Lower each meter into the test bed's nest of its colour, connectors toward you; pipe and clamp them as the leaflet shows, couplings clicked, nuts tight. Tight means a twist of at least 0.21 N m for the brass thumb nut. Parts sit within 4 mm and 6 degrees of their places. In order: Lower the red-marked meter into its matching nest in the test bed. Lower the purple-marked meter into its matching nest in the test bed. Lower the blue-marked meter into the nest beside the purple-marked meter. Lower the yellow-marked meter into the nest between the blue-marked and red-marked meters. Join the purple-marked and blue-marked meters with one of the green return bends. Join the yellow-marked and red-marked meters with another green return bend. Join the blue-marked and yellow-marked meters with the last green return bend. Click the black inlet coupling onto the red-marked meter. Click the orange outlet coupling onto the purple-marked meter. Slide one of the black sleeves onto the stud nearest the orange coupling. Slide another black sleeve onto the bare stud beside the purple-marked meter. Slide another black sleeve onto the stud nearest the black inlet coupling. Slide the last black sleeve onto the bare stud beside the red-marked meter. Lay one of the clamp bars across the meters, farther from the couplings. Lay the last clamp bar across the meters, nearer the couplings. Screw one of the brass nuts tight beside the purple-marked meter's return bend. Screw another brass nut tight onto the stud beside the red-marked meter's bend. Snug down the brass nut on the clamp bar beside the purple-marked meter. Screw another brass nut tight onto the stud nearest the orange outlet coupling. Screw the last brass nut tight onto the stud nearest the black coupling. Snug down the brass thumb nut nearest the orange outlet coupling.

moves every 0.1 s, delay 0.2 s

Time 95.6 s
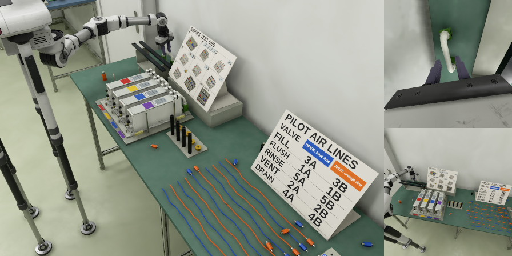C540 R461753743510599510431514429034e371692705

hold
hold
R501500500500500500466
hold
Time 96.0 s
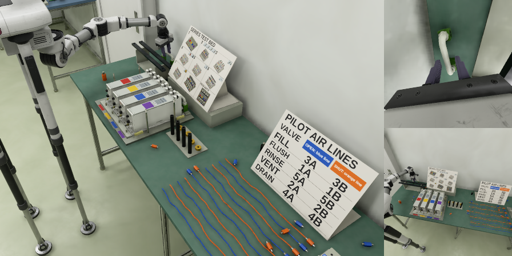C540 R461755743510599510431514429034e370693705

hold
hold
hold
hold
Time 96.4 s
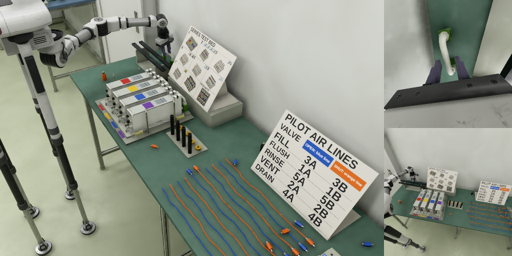C540 R461755743510599510431514429025e371693705

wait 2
R500498500
R500488500
R500474500
R499459498
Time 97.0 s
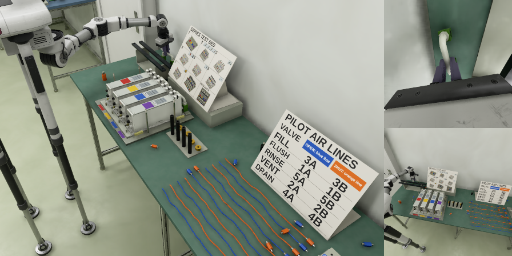C540 R461755743510599510431514429012e371693705

R499448494500501500500
R499446487
R498449480
R497455472499501500500
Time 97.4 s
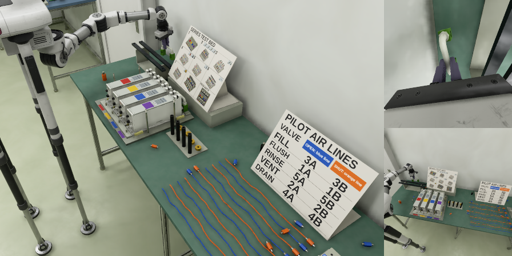C540 R461740742510599510431514429012e370686705

R495460466
R493467458499502500500
R492473450500502501500e486485501
R490479444500502501500e486487501
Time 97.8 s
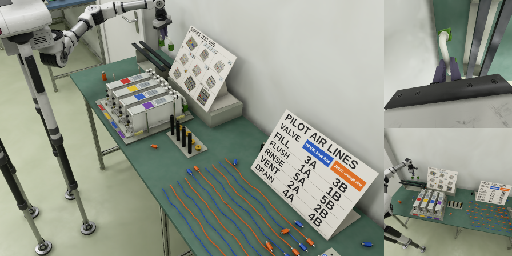C540 R459719729510599510429514431012e364673705

R489485440499502500500e487489501
R486490438499503500500e488490501
R485494436499503500500
R483498436499503501500
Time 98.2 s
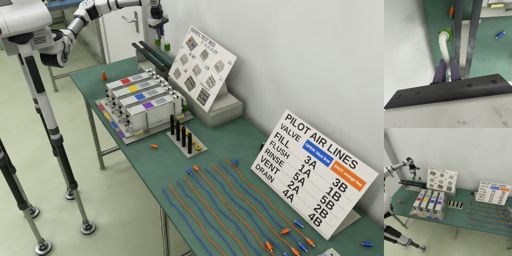C540 R455712709510599510427514433012e360669705

R482500436499503501500
R480500437
R479499437499502500500
R478499437499503500500
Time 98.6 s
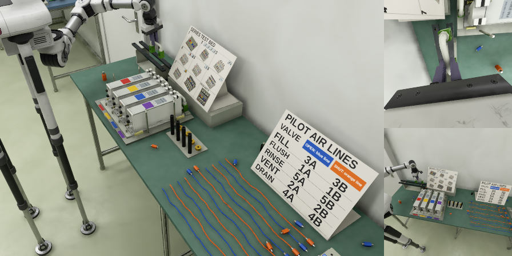C540 R449710683510599509424514436012e357666705

R477499438499503500500
R475500438499503501500
R474500438499503501500e520504495
R473499439e525507494
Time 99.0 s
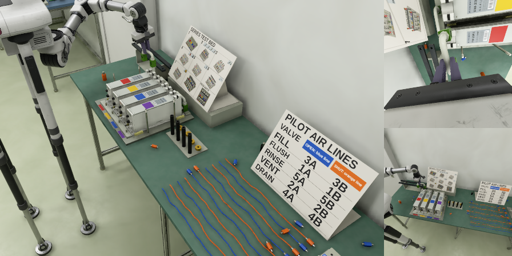C540 R439710658511599509422514439012e358661703

R472500440499502500500e524499490
R470499441499503500500e523489484
R469500441499503500500e532499483
R468501442499503501500e538501479
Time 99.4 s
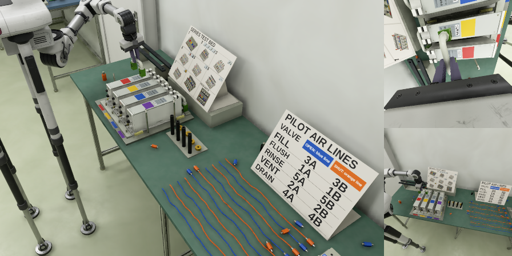C540 R428709634511599508420513441012e366661700

R468504443499503501500e538497474
R469510447500503500500e541502471
R470518452e540505470
R475529461499502500500e535508473
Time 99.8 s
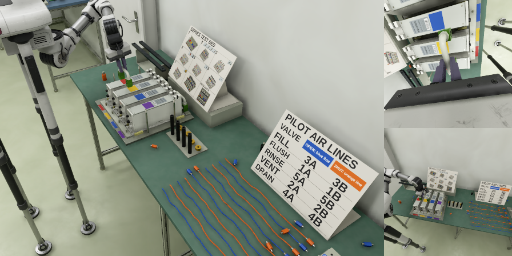C540 R415710610511599508418513445012e380659691

R481537471e534521477
R488545481499501501500e529530484
R493550489e521528490
R497544496
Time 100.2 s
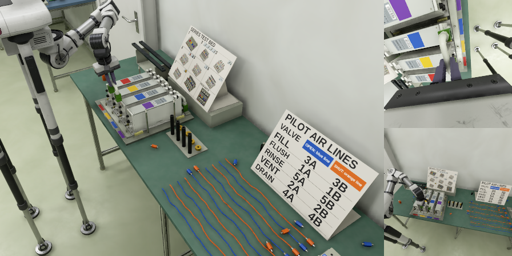C540 R405721594512599508417514447012e395663680

R498534499
R500522500
R500514500
R500507500
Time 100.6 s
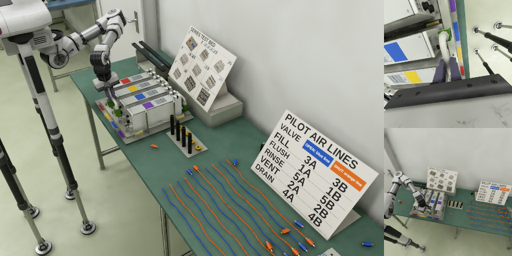C540 R403740591511599507416513447012e402673677

hold
hold
hold
R501501500
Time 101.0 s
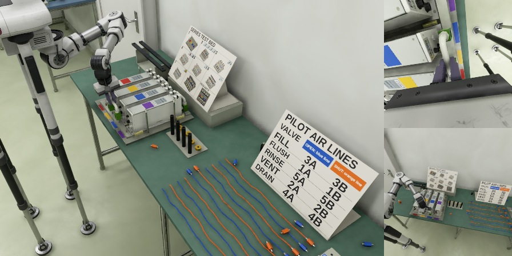C540 R403743591511599507416513447012e402674677

R501503500500500499500
R501504501
R500505501500500498500
R500505501
R500505500
